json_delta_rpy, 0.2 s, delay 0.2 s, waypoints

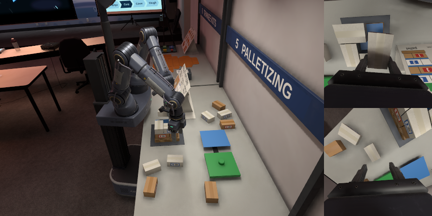R 427 -394 191, 0 0 -100, 33 95 0, 66. L 343 -125 153, 0 0 -100, -4 100 0, 54. Base. Camera 530 -1178 919, -18 80 -57, 98 17 -7

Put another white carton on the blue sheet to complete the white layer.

{"right": {"position": {"x": -0.9, "y": 0.8, "z": -0.2}, "rotation": {"roll": -0.2, "pitch": -0.1, "yaw": 0.0}}, "left": {"position": {"x": -29.6, "y": -5.0, "z": -6.0}, "rotation": {"roll": 0.0, "pitch": 0.2, "yaw": 7.6}, "grip": 0.40}, "base": {"forward": 0.0, "left": 0.4, "turn_left": 0.0}}
